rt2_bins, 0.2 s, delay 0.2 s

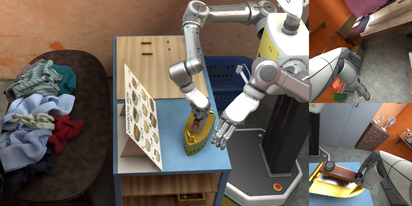R 470 258 174, 0 -1 -100, -76 65 0, 10, tips 16 33 134, 18 68 135, 7 49 68, -12 47 60. L 460 603 467, 0 0 -100, -77 -64 0, 104, tips 9 10 133, 25 -112 135, 7 -113 135, -11 -113 131. Base. Camera 797 1433 1446, -8 -70 -71, -100 8 3

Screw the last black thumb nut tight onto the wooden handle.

0 128 128 128 128 128 128 225 128 127 128 128 129 128 128 128 128 128 128 128 128 128 128 128 128 128 0 128 128 128 128 128 128 128 128 128 128 128 128 128 128 128
